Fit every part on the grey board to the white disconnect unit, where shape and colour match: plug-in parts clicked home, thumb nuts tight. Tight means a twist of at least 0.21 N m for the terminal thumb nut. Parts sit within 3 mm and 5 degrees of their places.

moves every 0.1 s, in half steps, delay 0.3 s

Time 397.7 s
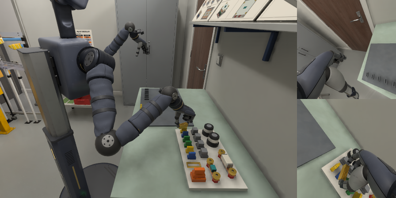C527 R546617410500600500593500538029t515517624i515576625m507545563r490543556l478542551e464595354 L488556562500600500432500427096t515512623i521394624m504394625r487393622l472396602e412561555

R508500398498526500500
R509506402498524500500
R509524411500522498500
R505542424500520498500
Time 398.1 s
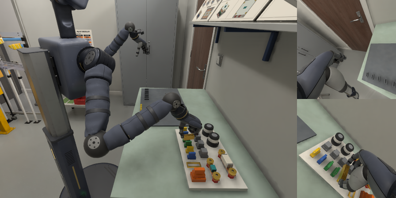C527 R548616387500600500598500519028t515517624i515576625m507545563r490543556l478542551e456594351 L488556562500600500432500427096t515512623i521394624m504394625r487393622l472396602e412561555

R503548453498512500500
R502546479498506500500
R501528494
hold
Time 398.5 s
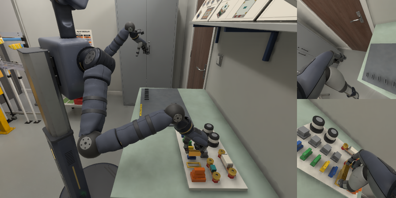C527 R550621367500600500600500501028t515517624i515576625m507545563r490543556l478542551e451595352 L488556562500600500432500427096t515512623i521394624m504394625r487393622l472396602e412561555

hold
hold
R498500502500496500500
R498504502500494500500
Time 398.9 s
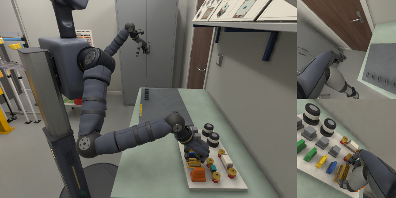C527 R550628364500600499600500499028t515517624i515576625m507545563r490543556l478542551e449597353 L488556562500600500432500427096t515512623i521394624m504394625r487393622l472396602e412561555

R498510502
R498514500500498500500
hold
R500504500
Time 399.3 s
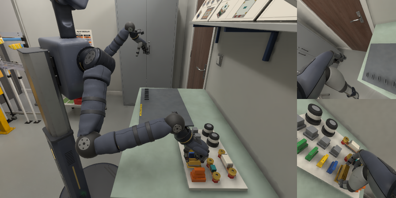C527 R550628365500600499600500501028t515517624i515576625m507545563r490543556l478542551e449596353 L488556562500600500432500427096t515512623i521394624m504394625r487393622l472396602e412561555

Rt500518497
hold
Rt501522496i503479496
R500508500t502533491i505468490
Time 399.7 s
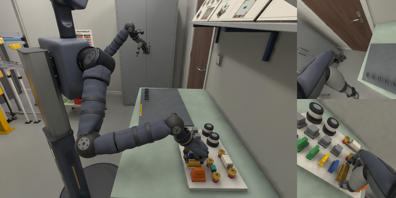C527 R550630365500600499600500502028t515517624i515576625m507545563r490543556l478542551e448597353 L487556562500600500432500427096t515512623i521394624m504394625r487393622l472396602e412561555

R500512500t502535490i505466489
R500518500t502537489i504465488
R500526500
hold
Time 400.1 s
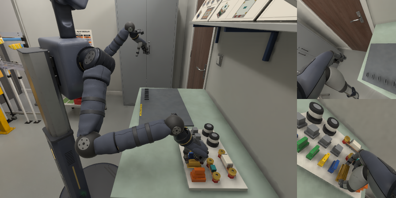C527 R550630365500600499600500502028t515517624i516575625m507545563r490543556l478542551e448597353 L487556562500600500432500427096t515512623i521394624m504394625r487393622l472396602e412561555

hold
R500508498
R500500498
R500496498
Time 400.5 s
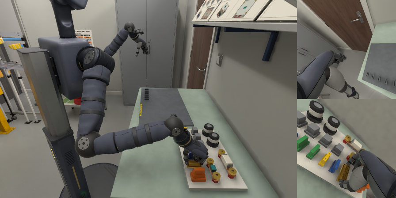C527 R550631365501600499600499502028t514517624i514575625m507545563r490543556l478542551e448597354 L487556563500600500432500427096t515512623i521394624m504394625r487393622l472396602e412561555

R500494498
hold
hold
R500496500t501520496i503482496
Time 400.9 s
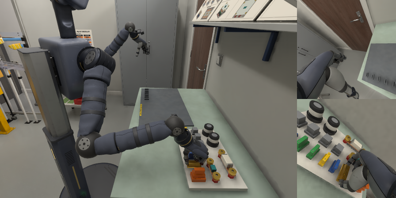C527 R550631365500600499600500502028t514517624i514575625m507545563r490543556l478542551e448597354 L488557562500600500432500427096t515512623i521394624m504394625r487393622l472396602e412561555

R500498500t499500500i500499500
Rt500499500i500502500
R500496500t500498500i500503500
R500478500t500497500i500503500
R498458500t500492500i500507500m500499503r500499502l500499501
R494438501t501494500i501505500m500499506r500500504l500499504
R489428504t501497500r500499505l500499503
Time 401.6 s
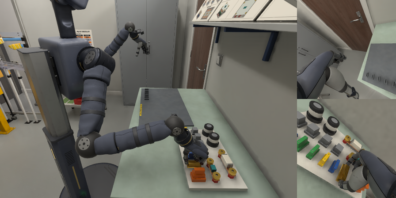C527 R550631365500600499600500502032t514514624i514578625m507545563r490543556l478542551e448597354 L488556562500600500432500427096t515512623i521394624m504394625r487393622l472396602e412561555

R482426510m500500506r500497505l501499505
R474428513t500501500m500500506r500497504l501499504
R466432515t500501500r500498503l501499504
R461436518t500501500r500500502
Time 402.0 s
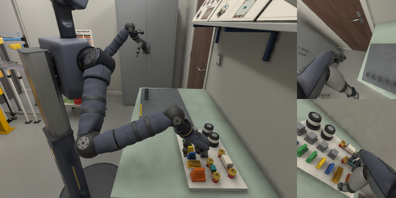C527 R549618365500600499600500502040t515508625i515584625m507544568r490543560l478540554e450594350 L488556562500600500432500427096t515512623i521394624m504394625r487393622l472396602e412561555

R467448517r500500502
R476464511l500500501
R487482507r500501501
R496494503
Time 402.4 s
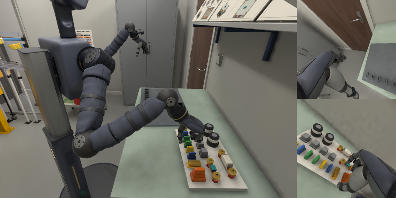C527 R542603368500600499600500502039t515509625i515584625m507544574r490540564l479539559e449590348 L488556562500600500432500427096t515512623i521394624m504394625r487393622l472396602e412561555

hold
hold
hold
hold
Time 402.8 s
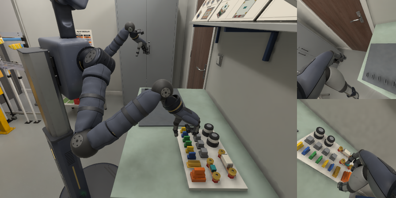C527 R539598370500600499600500502039t515509625i515584625m507544574r490540565l478539560e449589347 L488556562500600500432500427096t515512623i521394624m504394625r487393622l472396602e412561555

hold
hold
hold
hold
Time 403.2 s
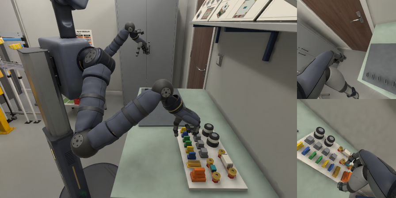C527 R539598370500600499600500502039t515509625i515584625m507544574r490541566l478539560e449589347 L488556562500600500432500427096t515512623i521394624m504394625r487393622l472396602e412561555

hold
hold
hold
hold
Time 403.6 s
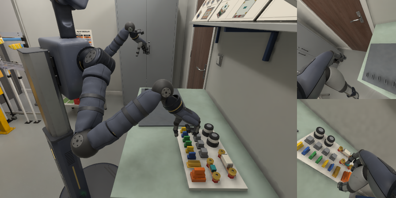C527 R539598370500600499600500502039t515509625i515584625m507544574r490541566l478539560e449589347 L488556562500600500432500427096t515512623i521394624m504394625r487393622l472396602e412561555

done
